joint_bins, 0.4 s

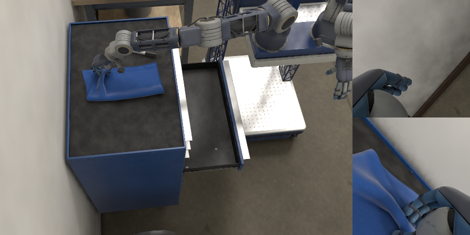R joints 63 75 -54 44 53 42 0, 318 -888 416, 0 1 -100, -14 -99 -1, 25, tips 12 21 105, 17 59 105, 3 58 105, -11 59 102. L joints -33 3 -1 108 -29 41 50, 617 -74 663, 0 0 -100, -100 0 0, 81, tips 13 10 103, 18 -89 104, 3 -89 105, -11 -90 102. Torso joints 605. Camera 1254 -731 1745, -46 8 -88, 12 99 3

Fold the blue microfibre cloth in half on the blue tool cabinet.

128 128 128 128 128 128 128 32 128 133 128 128 124 128 128 123 128 128 123 128 128 128 128 128 128 128 128 255 128 128 128 128 128 128 128 128 128 128 128 128 128
